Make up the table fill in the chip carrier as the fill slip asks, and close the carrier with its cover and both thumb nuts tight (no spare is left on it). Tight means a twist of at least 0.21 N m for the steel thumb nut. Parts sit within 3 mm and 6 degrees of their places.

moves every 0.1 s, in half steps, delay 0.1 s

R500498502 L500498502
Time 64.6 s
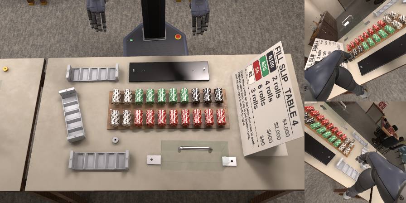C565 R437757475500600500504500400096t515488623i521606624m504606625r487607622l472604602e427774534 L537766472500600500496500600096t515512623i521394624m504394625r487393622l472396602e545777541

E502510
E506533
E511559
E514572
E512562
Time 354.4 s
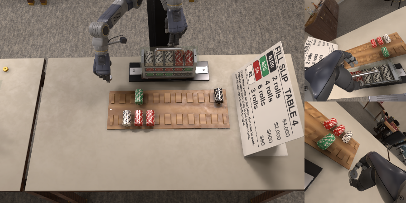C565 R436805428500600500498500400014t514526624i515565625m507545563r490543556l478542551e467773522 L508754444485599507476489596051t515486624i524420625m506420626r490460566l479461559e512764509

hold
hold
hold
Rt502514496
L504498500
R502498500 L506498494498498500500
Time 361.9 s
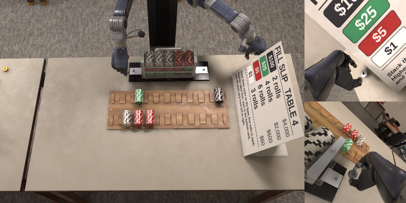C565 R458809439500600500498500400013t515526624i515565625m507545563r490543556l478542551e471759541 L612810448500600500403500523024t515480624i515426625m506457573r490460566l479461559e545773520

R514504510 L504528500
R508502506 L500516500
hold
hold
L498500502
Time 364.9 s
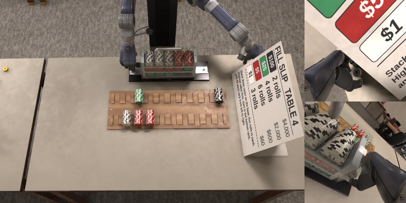C565 R465812444500600500498500400013t515526624i515565625m507545563r490543556l478542551e470754547 L613821448500600500403500522024t515480624i515426625m506457575r490460566l479461560e545773521

Lt500496500i500504500
Lt500497500i500504500
Lt500497500i500504500
Lt500497500i500504500
Lt500496500i500504500
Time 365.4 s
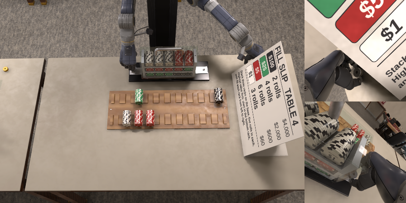C565 R465812444500600500498500400013t515526624i515565625m507545563r490543556l478542551e470754547 L613821448500600500403500522017t515476624i516431625m506457575r490460566l479461560e545773521

Li500504500
Lt500501500i500502500
Lt500496499i500505499m500500499r500500499l500500499
Lt501490497i501510497m500500497r500500497l500500498
Lt501485496i502514496l501500497
Lm500500497r500500497
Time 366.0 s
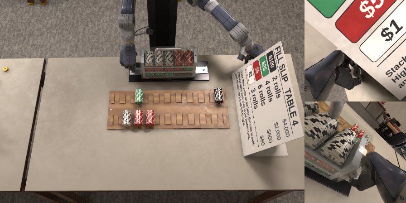C565 R465812444500600500498500400013t515526624i515565625m507545563r490543556l478542551e470754547 L613821448500600500403500522013t515474624i516434625m506456572r490460564l479461558e545773521

Lm500500497r500500497l501499497
Lm500500497
Lm500500497r500500497l500500498
Lm500500497r500500497l500500498
hold
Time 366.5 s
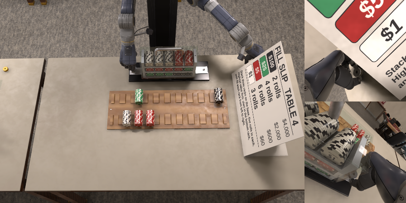C565 R465812444500600500498500400013t515526624i515565625m507545563r490543556l478542551e470754547 L613821448500600500403500522013t515473624i516434625m506456568r490460560l479461554e545773521

L498498500m500500497r500499497l500499498
L498490502
L496480504m500500497l500499498
L490468504
L480460504498502500500m500499498r500499499l500499499
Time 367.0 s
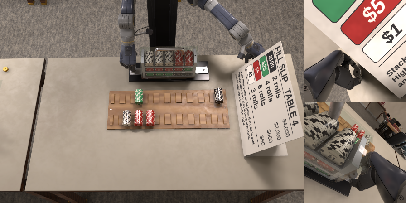C565 R465812444500600500498500400013t515526624i515565625m507545563r490543556l478542551e470754547 L612817449500600500403500522013t515473624i516434625m506456564r490459557l478459552e545773522

L458462507
L436470508500504500500
L424476508500508500500t502487497r499498499
L424478504500512500500
L434484498500520500500
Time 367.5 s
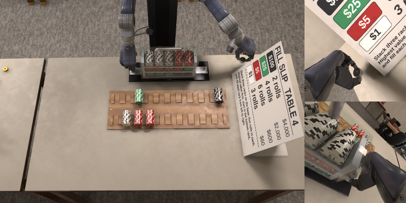C565 R465812444500600500498500400013t515526624i515565625m507545563r490543556l478542551e470754547 L596809450501600499404501529014t515473624i516434625m506455563r490457556l478459551e544766533

L448490493500528500500
L462496491500532502500
L470498491500532502500
L474498491500532500500
L474498489500532500500e526486519
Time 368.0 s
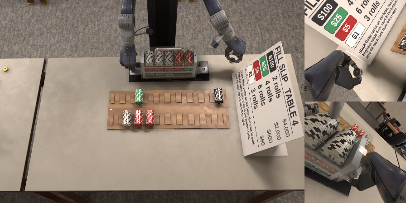C565 R465812444500600500498500400013t515526624i515565625m507545563r490543556l478542551e470754547 L585808448500600500416501555014t515473624i516434625m506455563r489457556l478459551e547761540

L474500489500532500500
L474498489500532500500
L474498491500532500500
L474498491500532500500
L474498491500532500500
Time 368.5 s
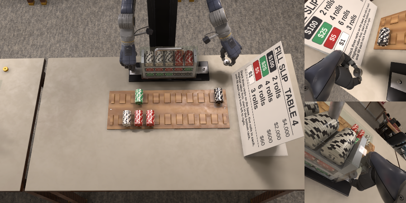C565 R465812444500600500498500400013t515526624i515565625m507545563r490543556l478542551e470754547 L578808445500600500437500578013t515473624i516434625m506455563r489457556l478459551e555758544

L474498491498532500500
L474500489498532500500
L474500489500532500500
L472500491500532500500
L468502491500532500500
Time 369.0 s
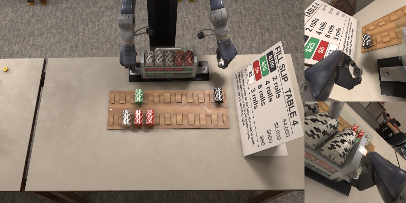C565 R465812444500600500498500400013t515526624i515565625m507545563r490543556l478542551e470754547 L570808442500600499464501593014t515473624i516434625m506455563r489457556l478459551e564756546

L466504489500532500500
L462506489500532502500
L464506489500530500500
L466506491500526500500
L472506493500522500500
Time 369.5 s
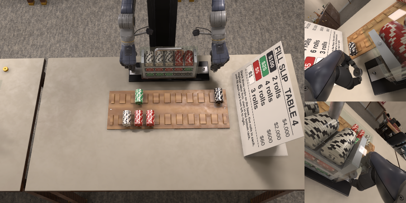C565 R465812444500600500498500400013t515526624i515565625m507545563r490543556l478542551e470754547 L561809439500600500492500600013t515473624i516434625m506455563r489457556l478459551e573756542

L478504495500518500500
L484502496500512500500
L490500498500506500500
hold
hold
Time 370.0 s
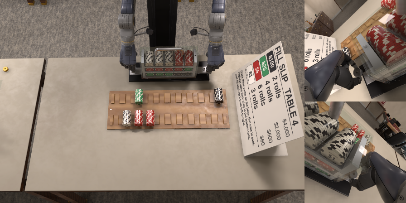C565 R465812444500600500498500400013t515526624i515565625m507545563r490543556l478542551e470754547 L557810438500600500502500600013t515473624i516434625m506455563r489457556l478459551e576757540

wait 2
R500502502 L500500500500502500500
hold
R500502502
R500502500
R500504500
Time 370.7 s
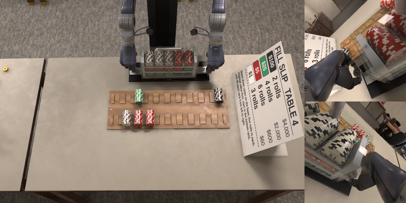C565 R465813445500600500498500400013t515526624i515565625m507545563r490543556l478542551e471753547 L557810438500600500503500600013t515473624i516434625m506455563r489457556l478459551e577757540

R498504500
R498504500
L498498500
R500502500
R500504500
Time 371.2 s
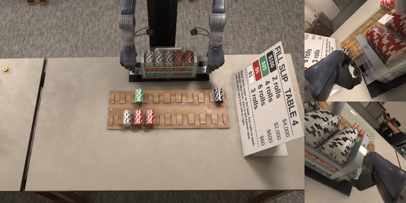C565 R465814444500600500498500400013t515526624i515565625m507545563r490543556l478542551e470754547 L557810438500600500502500600013t515473624i516434625m506455563r489457556l478459551e577757540

hold
hold
hold
R498500502
R498502502
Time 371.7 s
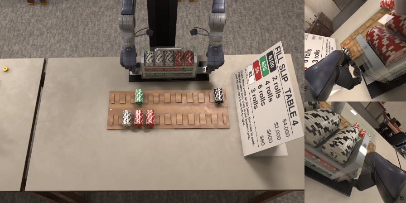C565 R465814444500600500498500400013t515526624i515565625m507545563r490543556l478542551e470754547 L557810438500600500502500600013t515473624i516434625m506455563r489457556l478459551e577757540

R500502500
R500502500
hold
R500502500
hold
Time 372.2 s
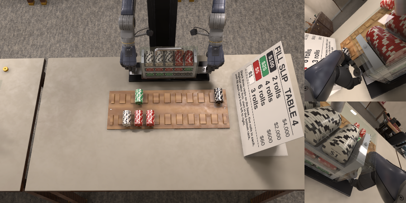C565 R465815444500600500498500400013t515526624i515565625m507545563r490543556l478542551e470754547 L557810438500600500502500600013t515473624i516434625m506455563r489457556l478459551e577757540

R500498500
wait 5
Rt500509498i501491498
Rt500500499i500500499m500500502r500500501l500500501
Rt500495500i500505500r500499502l500499502 Lt503487497i501513496
Rt497496500i504504500m500500503r500499503
Rt490499500i510501500m500500503l501499502
Rt485505500i515495500r500500502l501500502
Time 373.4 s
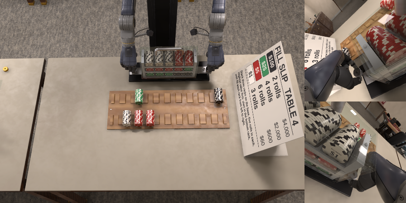C565 R465815444500600500498500400020t513522624i517569625m507545565r490542558l478541553e470754547 L557810438500600500502500600014t517473624i515434625m506455563r489457556l478459551e577757540

Rt485508500i514492500m500500502
Rt492509500i507492500r500500501
Rt501510500i500491499r500500501l500500501 Lt500486497
Rt507511500i494490498m500500501
Rt509510499i494490497r500500501
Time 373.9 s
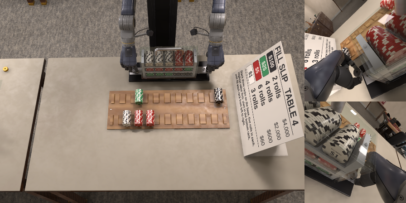C565 R465815444500600500498500400004t498532624i531559625m507545568r490542560l478541555e470754547 L557810438500600500502500600014t517473624i515434625m506455563r489457556l478459551e577757540

Rt509506500i495494498
R498500500t510505500i495494498m500500501l500500501
Rt510505500i494495498
Rt511506498i493495497
Rt512506498i493494497r500500501
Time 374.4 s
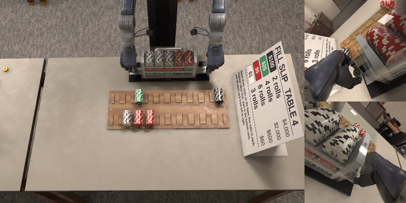C565 R465815444500600500498500400007t502530625i527561626m507544569r490542561l478541556e470754547 L557810438500600500502500600014t517473624i515434625m506455563r489457556l478459551e577757540

Rt512507498i493493497 Lt499487496
Rt511508497i494492497
Rt510510497i495491497
hold
Rt502498500i498502500
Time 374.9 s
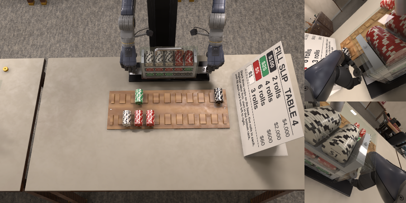C565 R465815444500600500498500400014t513526624i516565625m507544569r490542562l478541556e470754547 L557810438500600500502500600014t515473624i515434625m506455563r489457556l478459551e577757540

Rt501496500i500505500
Rt499496500i502505500
Rt493499500i507502500
Rt486503500i512497500
Rt484507500i515493500
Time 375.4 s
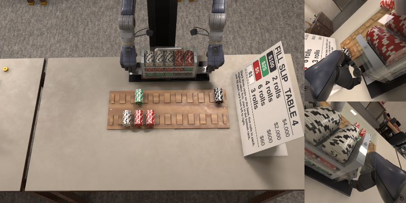C565 R465815444500600500498500400020t511522625i520570625m507545569r490542562l478541556e470754547 L557810438500600500502500600014t514473624i515434625m506455563r489457556l478459551e577757540

Rt489509500i511492500
Rt497509499i503491499
Rt505511499i496490498
Rt508510499i493489497 Lt502486497
R500500500t509506500i495493498
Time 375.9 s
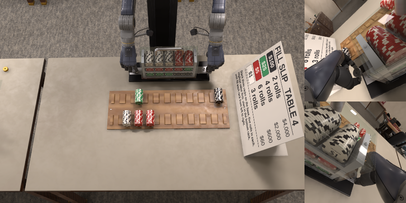C565 R465815444500600500498500400003t499533624i530559625m507545569r490542562l478541556e470754547 L557810438500600500502500600014t514473624i515434625m506455563r489457556l478459551e577757540

Rt509505500i495494498
Rt510505500i494494498
Rt511505499i494495498
Rt512506498i493494497
Rt512507498i493494497
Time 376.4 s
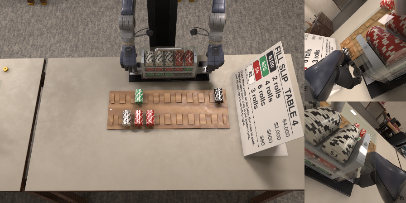C565 R465815444500600500498500400008t503530625i526562626m507545569r490542562l478541556e470754547 L557810438500600500502500600013t515473624i515434625m506455563r489457556l478459551e577757540

Rt512508498i493493497
Rt511509498i495492498
Ri496491498
Rt504499500i497501500
Rt503496499i499504499
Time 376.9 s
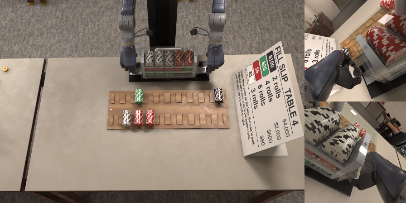C565 R465815444500600500498500400014t513526625i515565626m507544569r490542562l478541556e470754547 L557810438500600500502500600013t515473624i515434625m506455563r489457556l478459551e577757540

Rt501496499i501504499
Rt496497500i505503500
Rt489501500i511499500
Rt484506500i514494500
Rt486509500i513492500
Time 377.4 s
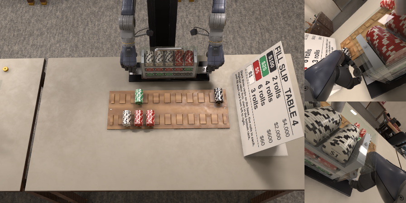C565 R465815444500600500498500400019t507523624i523569625m507545569r490542562l478541556e470754547 L557810438500600500502500600013t515473624i515434625m506455563r489457556l478459551e577757540

Rt494509500i506492500
Rt502510500i498491499
Rt508511499i494489497
Rt509507500i494492498
Rt509506500
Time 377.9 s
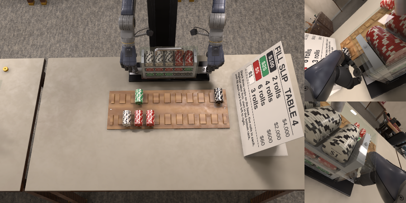C565 R465815444500600500498500400003t499533624i530558625m507545569r490542562l478541556e470754547 L557810438500600500502500600013t515473624i515434625m506455563r489457556l478459551e577757540

Rt510505500i495494498
Rt510505499i494494497
Rt511506498i493494497
Rt512506498i493494497
Rt512508498i493493497
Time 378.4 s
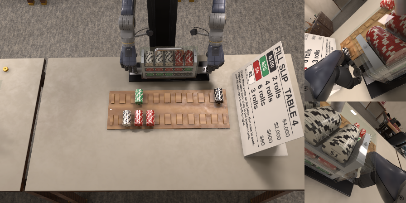C565 R465815444500600500498500400010t504529625i524562626m507545569r490542562l478541556e470754547 L557810438500600500502500600013t515473624i515434625m506455563r489457556l478459551e577757540

Rt511509497i494492497
Rt509510497i495491497
Rt504500500i496501500
Rt502497500i498503500
Rt501496500i500505500
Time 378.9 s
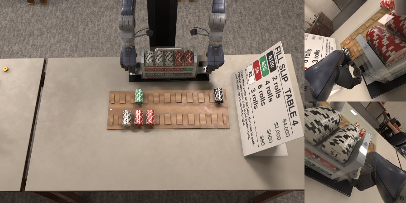C565 R465815444500600500498500400015t514525625i515566625m507545569r490542562l478541556e470754547 L557810438500600500502500600013t515473624i515434625m506455563r489457556l478459551e577757540

Rt499497500i503503500
Rt492499500i509501500
Rt486504500i514496500
Rt484508500i514492500
Rt490509500i509492500
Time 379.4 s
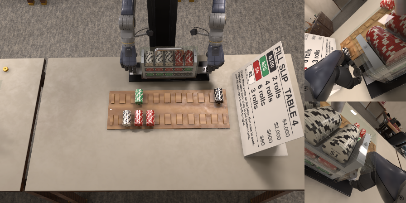C565 R465815444500600500498500400017t504524625i526567626m507545569r490542562l478541556e470754547 L557810438500600500502500600013t515473624i515434625m506455563r489457556l478459551e577757540

Rt499510499i501491499
Rt507511499i495490498
Rt509510499i494490497
Rt509506500i495493498
Rt510505500i495494498
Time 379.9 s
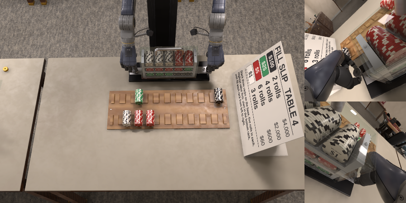C565 R465815444500600500498500400003t499533624i530559625m507545569r490542562l478541556e470754547 L557810438500600500502500600013t515473624i515434625m506455563r489457556l478459551e577757540

Rt510505499i494494497
Rt511505499i493494497
Rt512506498i493494497
Rt512507498i493494497
Rt512508497i494493497
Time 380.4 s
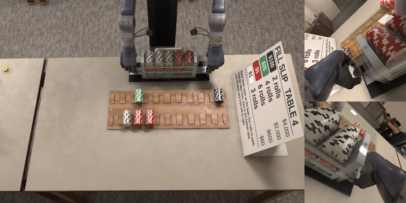C565 R465815444500600500498500400011t506528625i523563626m507545569r490542562l478541556e470754547 L557810438500600500502500600013t515473624i515434625m506455563r489457556l478459551e577757540

Ri494492497
Rt508510498
Rt503499500i497502500
Rt502496500i500504500
Rt500496500i501504500
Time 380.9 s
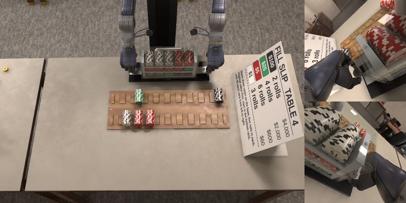C565 R465815444500600500498500400015t514525625i515566625m507545569r490542562l478541556e470754547 L557810438500600500502500600013t515473624i515434625m506455563r489457556l478459551e577757540

Rt494498500i506502500
Rt488502500i512498500
Rt484507500i515494500
Rt488509500i512492500
Rt495509500i504492500
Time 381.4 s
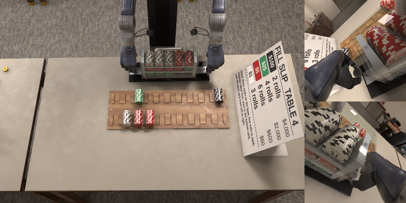C565 R465815444500600500498500400014t501526625i529566625m507545569r490542562l478541556e470754547 L557810438500600500502500600013t515473624i515434625m506455563r489457556l478459551e577757540

Rt504510499i497490498
Rt508511499i493489497
Rt510507500i495493498
Rt509505500i495494498
R498500500t510505500i495494498
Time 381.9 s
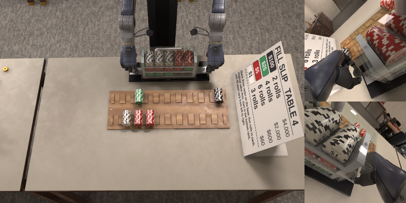C565 R465815444500600500498500400004t500533625i529559625m507545569r490542562l478541556e470754547 L557810438500600500502500600013t515473624i515434625m506455563r489457556l478459551e577757540

Rt510505499i494494498
Rt511506498i493494497
Rt512507498i493494497
Rt512508498i493493497
Rt511509497i494492497
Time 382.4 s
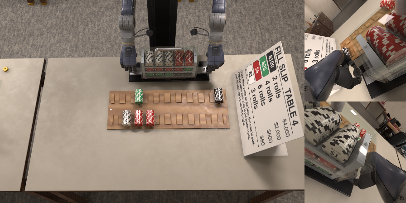C565 R465815444500600500498500400012t507528625i522564626m507545569r490542562l478541556e470754547 L557810438500600500502500600013t515473624i515434625m506455563r489457556l478459551e577757540

Rt509510497i495491497
Rt503500500i496501500
Rt501497500i498503500
Rt500496500i500505500
Rt497497500i504503500
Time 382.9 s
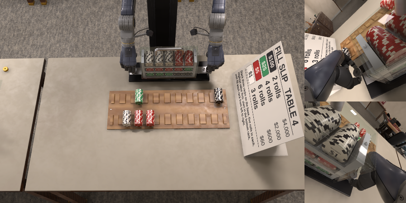C565 R465815444500600500498500400017t514524625i515567625m507545569r490542562l478541556e470754547 L557810438500600500502500600013t515473624i515434625m506455563r489457556l478459551e577757540

Rt490500500i510500500
Rt485505500i515495500
Rt485508500i514492500
Rt492509499i507492499
Rt501510500i499491499
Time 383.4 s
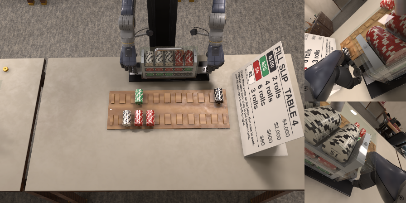C565 R465815444500600500498500400012t498527625i531564626m507545569r490542562l478541556e470754547 L557810438500600500502500600013t515473624i515434625m506455563r489457556l478459551e577757540

Rt507511499i494490498
Rt509510499i494490498
Rt509506500i495493498
Rt510505500
Rt510505499i494494497
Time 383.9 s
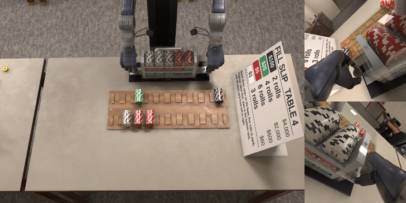C565 R465815444500600500498500400004t500533625i529560626m507545569r490542562l478541556e470754547 L557810438500600500502500600013t515473624i515434625m506455563r489457556l478459551e577757540

Rt511505499i493494497
Rt512506498i492494497
Rt513507498i493493497
Rt512508498i494492497
Rt510509497i495491497
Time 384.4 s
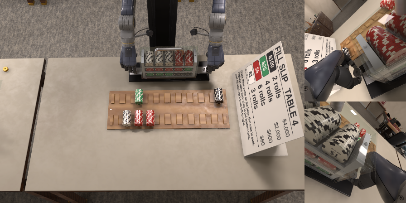C565 R465815444500600500498500400012t509527625i520565626m507545569r490542562l478541556e470754547 L557810438500600500502500600013t515473624i515434625m506455563r489457556l478459551e577757540

Rt508510497
Rt503498500i498502500
Rt501495500i500505500
Rt498496500i502504500
Rt492498500i507501500
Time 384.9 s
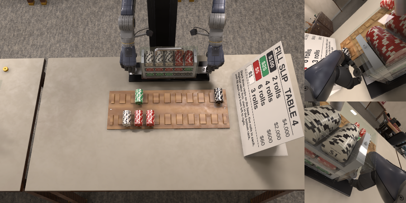C565 R465815444500600500498500400018t515523625i515568625m507545569r490542562l478541556e470754547 L557810438500600500502500600013t515473624i515434625m506455563r489457556l478459551e577757540

Rt486503500i512497500
Rt485507500i515493500
Rt489509500i510492500
Rt498510500i503491499
Rt505511499i496490498
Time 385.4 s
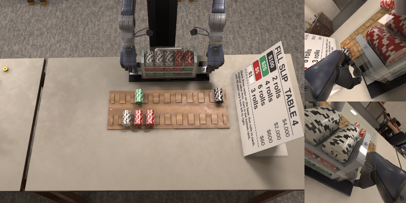C565 R465815444500600500498500400010t497529625i532562626m507545569r490542562l478541556e470754547 L557810438500600500502500600013t515473624i515434625m506455563r489457556l478459551e577757540

Rt509511499i494490497
R500500500t509506500i495493498
Ri495493498
Rt509505499i494494498
Rt511505498i494494497
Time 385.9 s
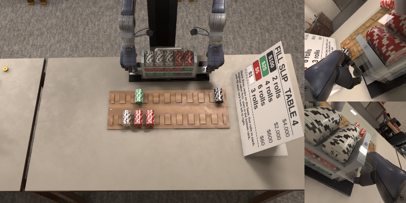C565 R465815444500600500498500400005t500532625i529560625m507545569r490542562l478541556e470754547 L557810438500600500502500600013t515473624i515434625m506455563r489457556l478459551e577757540

Rt512505498i493494497
Rt513507498i493494497
Rt512508498i493493497
Rt511509498i494492497
hold
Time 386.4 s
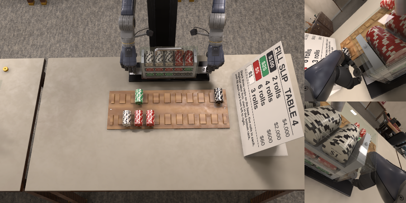C565 R465815444500600500498500400013t510527625i519565625m507545569r490542562l478541556e470754547 L557810438500600500502500600013t515473624i515434625m506455563r489457556l478459551e577757540

Rt504499500i497501500
Rt502496500i499504500
Rt501496500i500504500
Rt496498500i505502500
Rt489501500i511499500
